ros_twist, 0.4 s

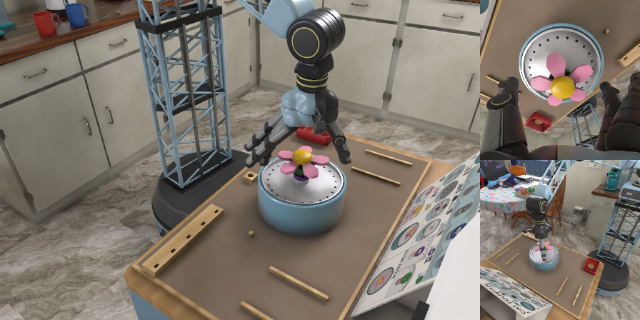R 759 -345 156, -5 3 -100, -71 -70 2, 152, tips 0 -92 176, 30 124 157, 0 90 178, -30 123 159. Camera 1179 -950 666, -59 57 -58, 71 70 -4

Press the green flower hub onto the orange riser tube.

twist: {linear: {x: 0.001, y: -0.001, z: 0.018}, angular: {x: 0.00, y: 0.00, z: 0.00}}
gripper: {position: 0.151}
thumb: {thumb_x: 0.000, thumb_y: 0.009, thumb_z: 0.001}
index: {index_x: 0.000, index_y: 0.000, index_z: 0.003}
middle: {middle_x: 0.000, middle_y: -0.007, middle_z: 0.000}
ring: {ring_x: 0.000, ring_y: 0.002, ring_z: 0.001}
